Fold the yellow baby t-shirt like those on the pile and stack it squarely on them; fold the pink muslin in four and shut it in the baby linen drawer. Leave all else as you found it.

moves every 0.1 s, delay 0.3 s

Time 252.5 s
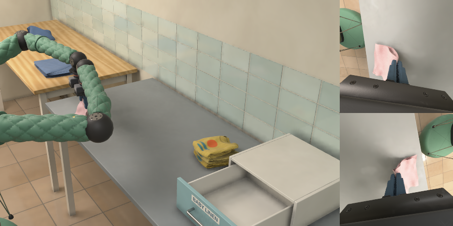C527 R394733722496600504410498456003e428695600 L383734747501600494590502544003e284679829

R502468494500498499500 L501467494500498500500e505485494
R507469493500497500500 L505470492500497500500
R510468492500497500500 L508469492500497500500
R512471490500497500500 L510470490500497500500
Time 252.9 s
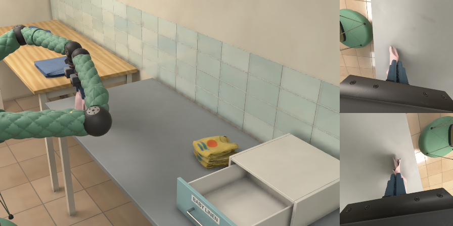C527 R393719720498600505411500455003e427687599 L380720744503600496589499545003e282671828

R515472490500497500500 L513471489500497500500
R519471489499497499500 L516471488500497500500e519486483
R522473488499497499500 L519473487500497499500
R523476489 L521475487500498499500
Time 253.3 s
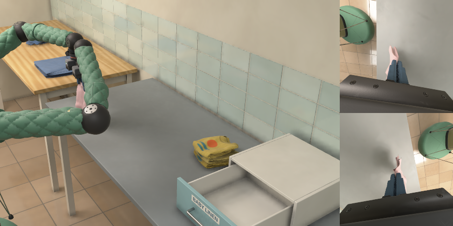C527 R398707716497600505413500451003e427683596 L385707740503600495587500549003e286664824

R525477489500498500500e498495491 L523476487500498500500
R526479489500497500500e495484488 L523479488500497500500
R527481489e494482487 L523481488
R525482490500498499500 L523482488500498499500
